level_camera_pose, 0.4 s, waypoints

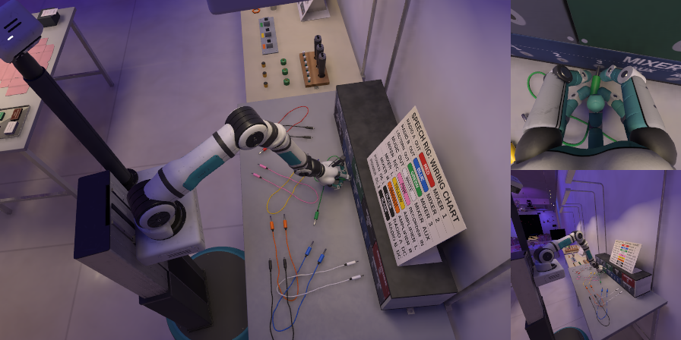R 199 1326 769, 65 74 16, -45 54 -71, 22, tips 0 -25 147, 24 -8 147, 3 12 143, 12 -17 93, -17 -3 146. Base. Camera 2225, -11 84 53, 99 13 0
R550832442565574516455554429022t500500500i500500500m500500500r500500500l500500500 B500500500

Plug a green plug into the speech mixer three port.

R550831442565574516455554429026m504504500l494498500
